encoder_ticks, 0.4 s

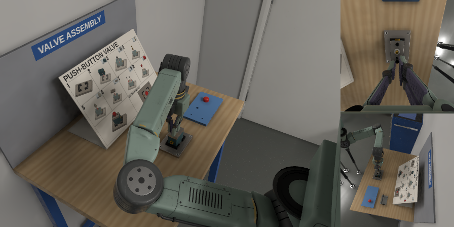R joints -31 104 73 109 71 101 10, 627 -191 963, 0 0 -100, -100 2 0, 8. Torso joints 615. Base. Camera 340 411 1628, 33 -67 -67, -88 -47 3
1692,3231,2883,3285,2859,3194,2163,8,615,0,0,2048

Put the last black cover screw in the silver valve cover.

1691,3225,2890,3289,2866,3189,2163,0,615,0,0,2048
